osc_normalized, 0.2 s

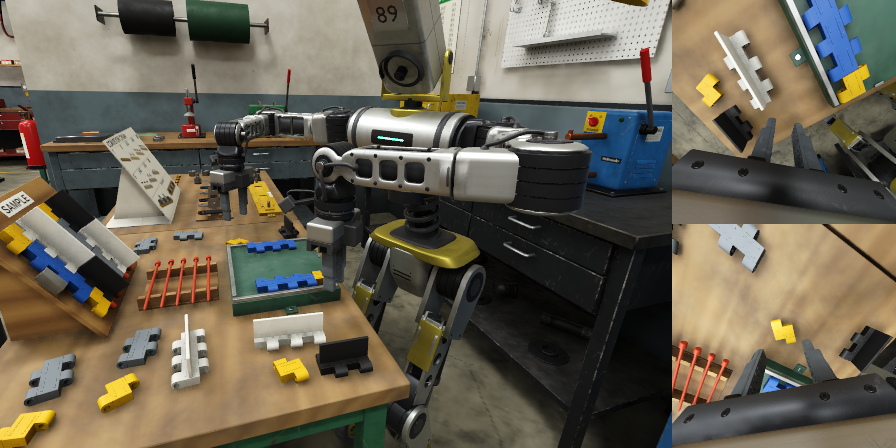R 331 -340 96, 0 0 -100, -95 -31 0, 51. L 379 111 97, 0 0 -100, -93 -36 1, 24. Base. Camera 773 540 412, -64 -69 -34, -74 67 2

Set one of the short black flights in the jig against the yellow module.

[0.000, 0.000, 0.000, 0.000, 0.000, 0.000, 0.08, 0.061, 0.098, 0.000, 0.010, -0.004, 0.198, 0.56, 0.000, 0.000, 0.000]
